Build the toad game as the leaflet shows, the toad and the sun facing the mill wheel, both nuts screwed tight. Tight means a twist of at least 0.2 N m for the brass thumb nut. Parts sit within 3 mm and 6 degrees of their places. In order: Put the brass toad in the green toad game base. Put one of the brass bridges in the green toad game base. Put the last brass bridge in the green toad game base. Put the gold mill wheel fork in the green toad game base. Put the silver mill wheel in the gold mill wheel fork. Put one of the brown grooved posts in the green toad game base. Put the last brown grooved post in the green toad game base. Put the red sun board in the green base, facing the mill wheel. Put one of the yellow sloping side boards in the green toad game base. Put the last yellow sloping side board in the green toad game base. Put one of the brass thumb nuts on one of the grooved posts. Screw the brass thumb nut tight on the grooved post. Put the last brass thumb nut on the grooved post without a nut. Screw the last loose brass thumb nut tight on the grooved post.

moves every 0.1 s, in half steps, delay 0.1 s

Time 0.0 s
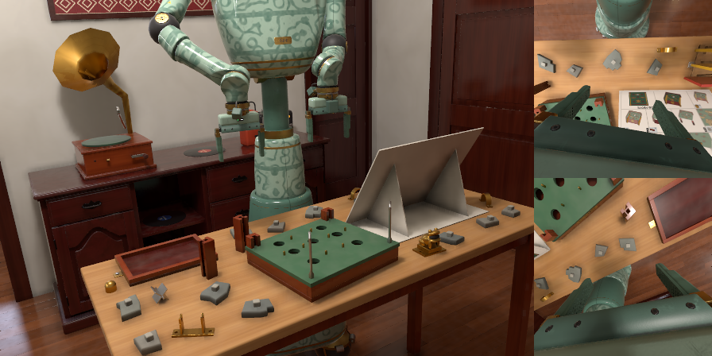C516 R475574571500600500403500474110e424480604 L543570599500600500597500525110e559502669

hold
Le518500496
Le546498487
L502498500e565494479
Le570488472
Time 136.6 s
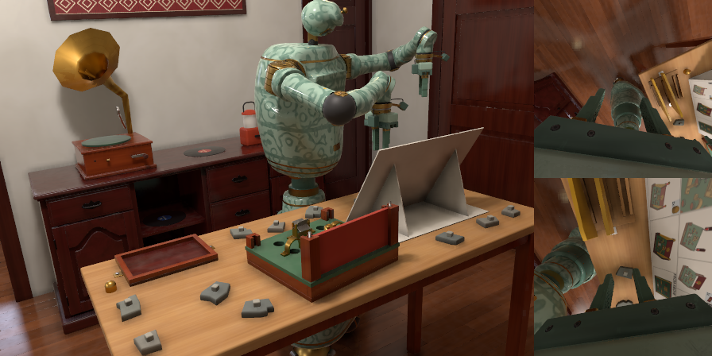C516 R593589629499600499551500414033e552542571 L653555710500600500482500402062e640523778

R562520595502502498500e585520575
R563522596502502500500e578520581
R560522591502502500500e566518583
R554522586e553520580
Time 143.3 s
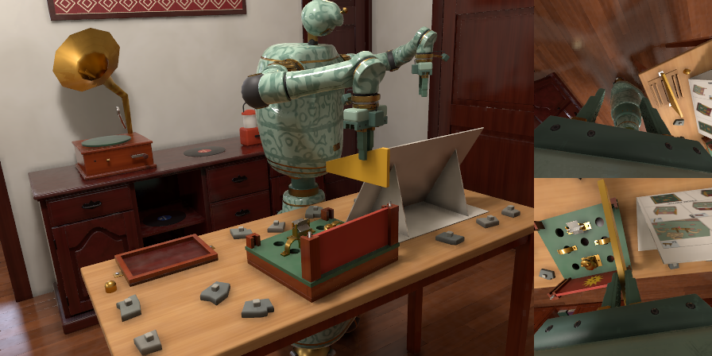C516 R557574530500600500581500559009e491526558 L653555710500600500482500402062e640523778

hold
hold
hold
hold
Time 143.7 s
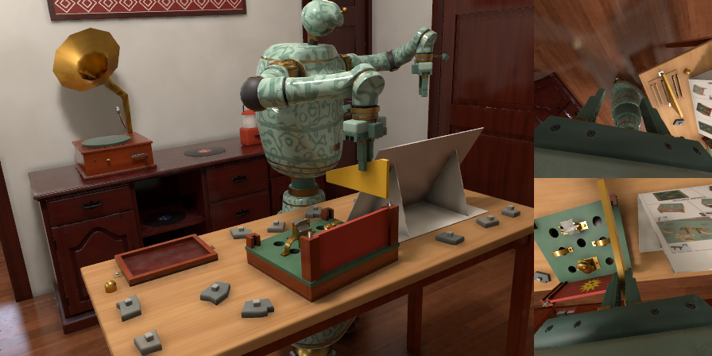C516 R557576530500600500581500559009e491526558 L653555710500600500482500402062e640523778

R500500500
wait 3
R498500502
R498506502
R498510500
R498510500
R498510502
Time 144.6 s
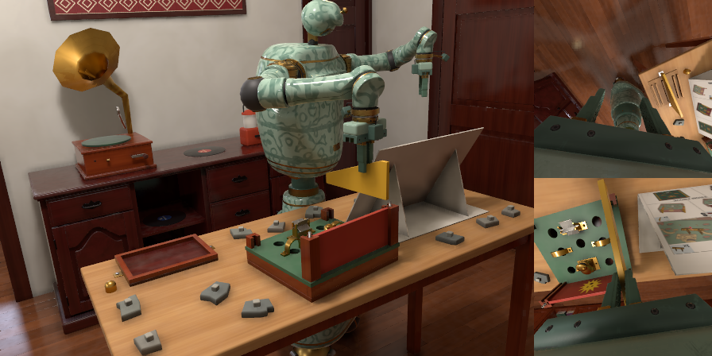C516 R557578530500600500581500559009e490527558 L653555710500600500482500402062e640523778

R498510502
R500510500500500498500
R500510500
R500510500
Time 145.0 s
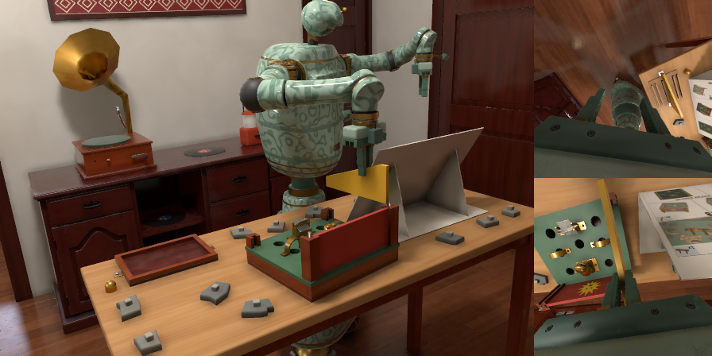C516 R557580531501600500581499559009e490527558 L653555710500600500482500402062e640523778

R498510502
R498510502
hold
R500500500
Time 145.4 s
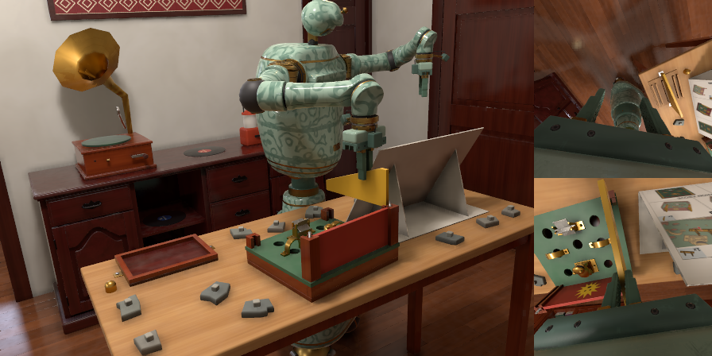C516 R557583531501600500581499559009e490528558 L653555710500600500482500402062e640523778

hold
hold
R500516500
R500534500
R498546500
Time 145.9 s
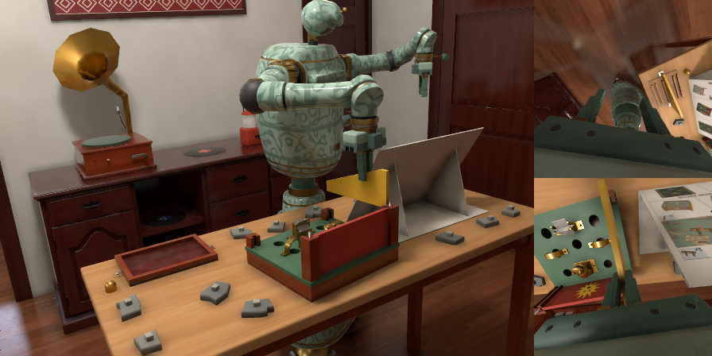C516 R557586531501600500581499559009e490529558 L653555710500600500482500402062e640523778

R498548502
R498544502
R498536500
R500520500
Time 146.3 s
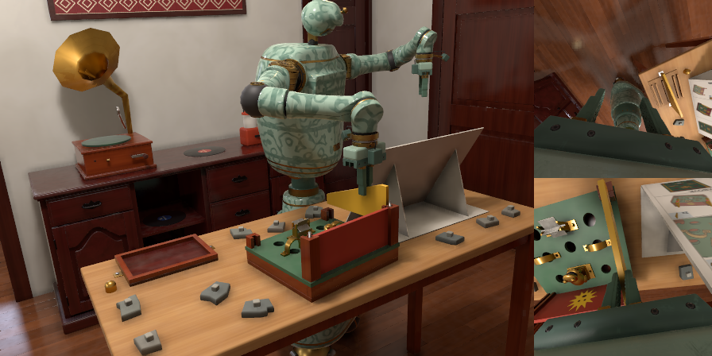C516 R557595531501600500581499559009e491531558 L653555710500600500482500402062e640523778

hold
hold
hold
hold
R498500500502500500500
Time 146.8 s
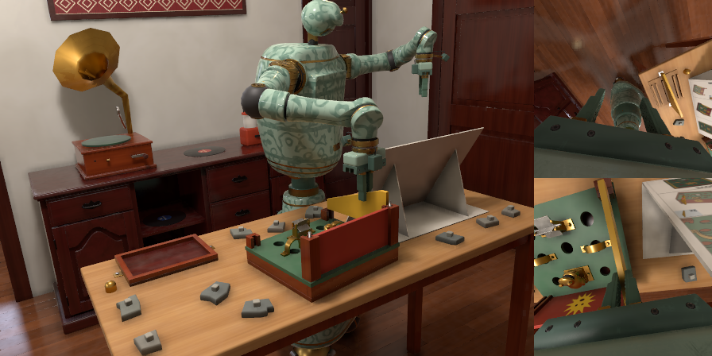C516 R557596531501600500581499559009e491532558 L653555710500600500482500402062e640523778

R500504498
R500508498
R500510500
R498510500
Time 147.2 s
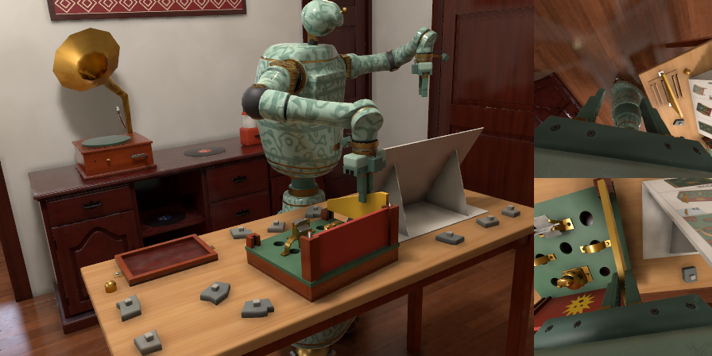C516 R557598530501600501581499559009e491532558 L653555710500600500482500402062e640523778

R498510500
R500510500
R500508502
R500508502
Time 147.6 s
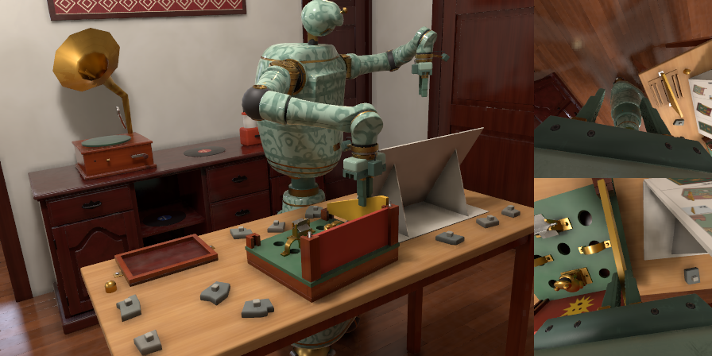C516 R557600530501600501581499559009e491533558 L653555710500600500482500402062e640523778

R500510500
R500510500
R498510500
R498510500
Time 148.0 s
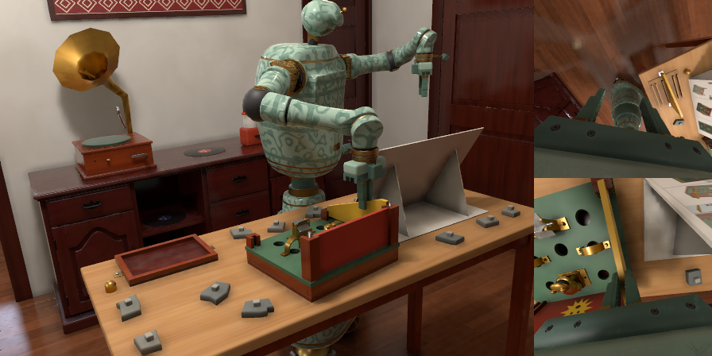C516 R557603530501600501581499559009e492533558 L653555710500600500482500402062e640523778

R498510500
R500508500
R500508500
R498506502
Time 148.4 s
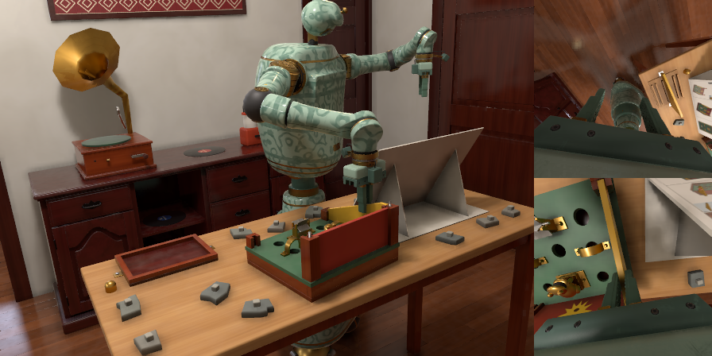C516 R557605530501600501581499559009e492534558 L653555710500600500482500402062e640523778

hold
hold
R500502500
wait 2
R500500500
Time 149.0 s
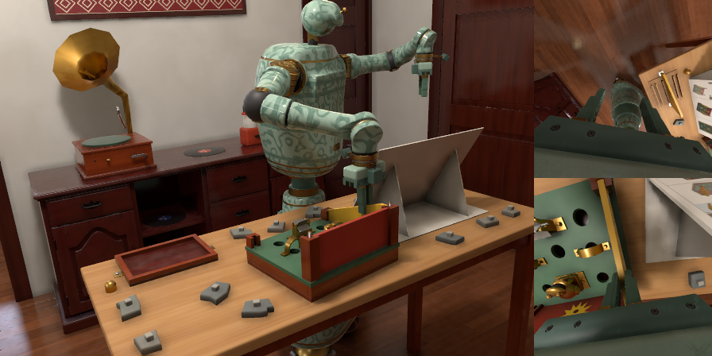C516 R557605530501600501581499559009e492534558 L653555710500600500482500402062e640523778

hold
hold
hold
R500498500
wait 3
R498500500500500500515
hold
hold
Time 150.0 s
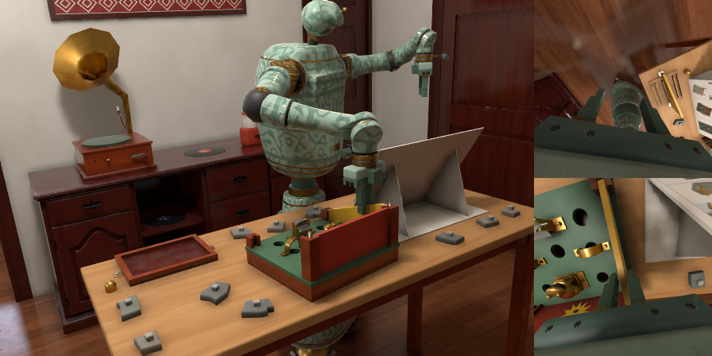C516 R557605530501600501581499559024e492534558 L653555710500600500482500402062e640523778

hold
R500494502
R500474500
R500454500
R500440500
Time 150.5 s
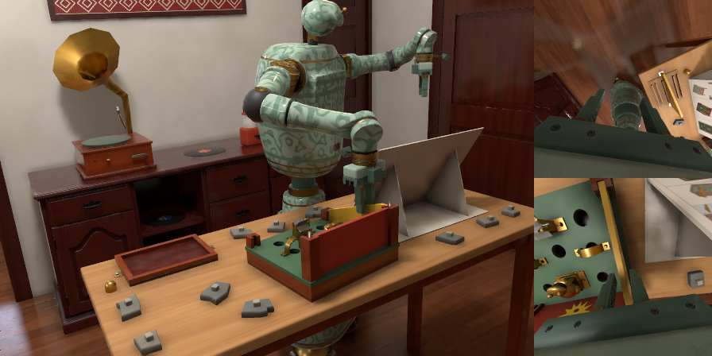C516 R557600530501600501581499559024e491533558 L653555710500600500482500402062e640523778

R500432500
R500416498
R500402500
R501392504
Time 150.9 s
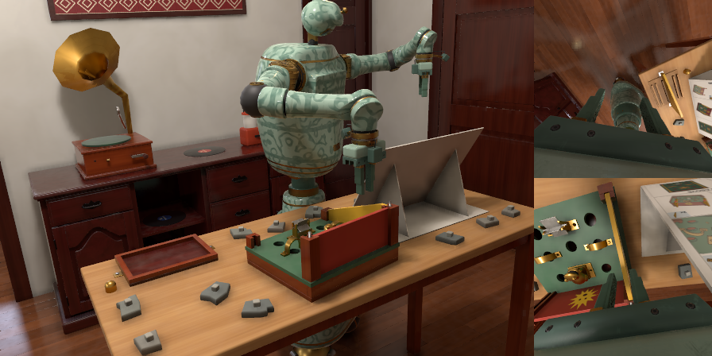C516 R557586530501600501581499559024e490529558 L653555710500600500482500402062e640523778

R506390509500498502500
R516400527500490502500
R532418550500482502510
R546454576500474500500
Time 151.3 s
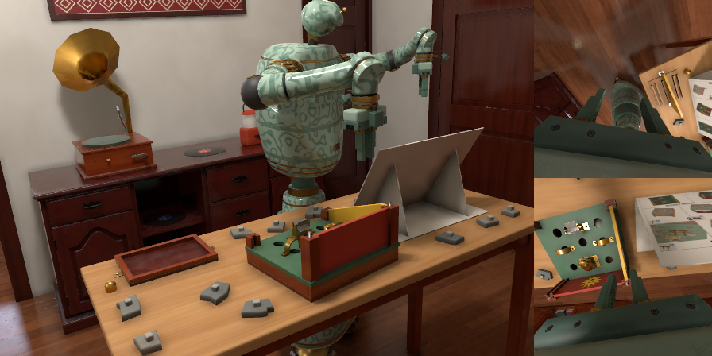C516 R560563536501600501577499564029e493524558 L653555710500600500482500402062e640523778

R556486592500470500500
R559506599502468502500
R559514599502466502500
R560516601502466500500e556502495
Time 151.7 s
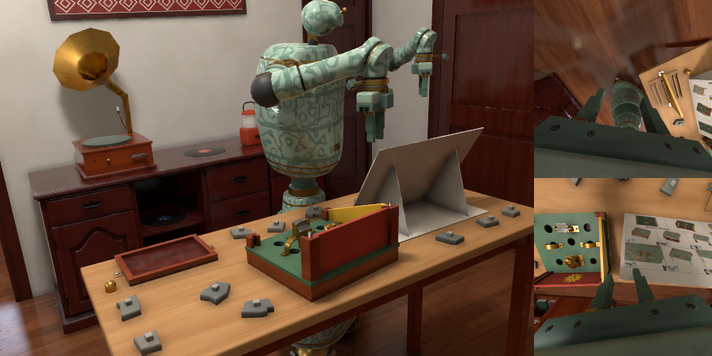C516 R571562553500600501563499578034e502525556 L653555710500600500482500402062e640523778

R559516599500466498500
R559516599500466498500
R560516601502466500500
R559516599502466500500
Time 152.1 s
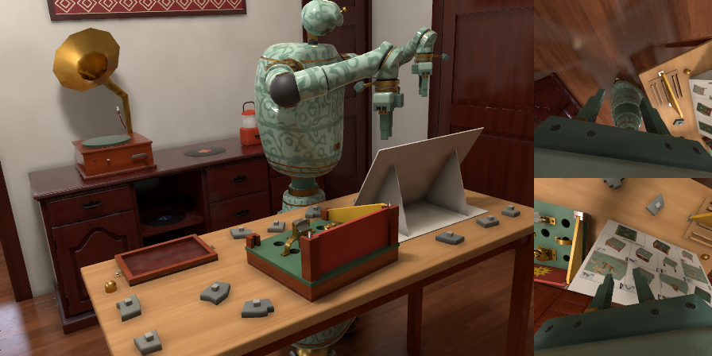C516 R583566573500600500542500591034e517526556 L653555710500600500482500402062e640523778

R559516599500466500500
R559516599500468500500
R560514601502468498500
R559514599502466498500
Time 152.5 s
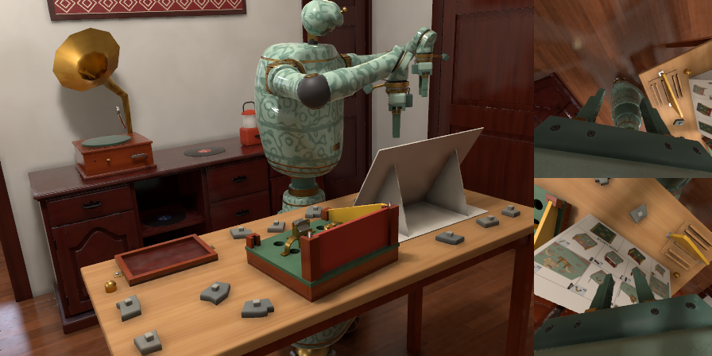C516 R596569594500600500519500598034e537528561 L653555710500600500482500402062e640523778

R559514597500466500500
R559516599500466500500
R557516600502468498500
R557516600502468498500
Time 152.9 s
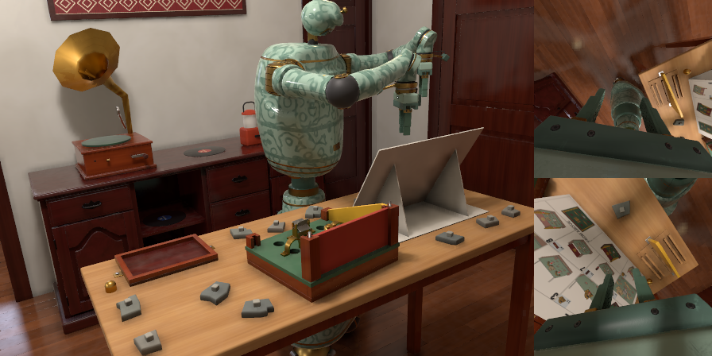C516 R609572615499600500494500600034e556531572 L653555710500600500482500402062e640523778

R559514599502466498500
R559514597500466498500
R559516597500468498500e569526589
R557518598500468500500
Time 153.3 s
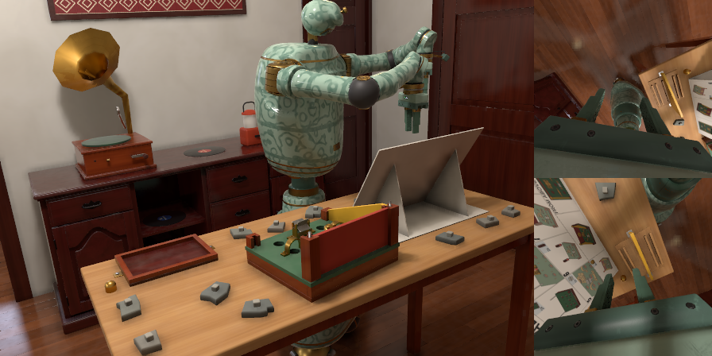C516 R623576638500600500467500595034e572535589 L653555710500600500482500402062e640523778

R553526590502470500500
R540548567502478498500
R526572541502486498500
R512584518500492498500
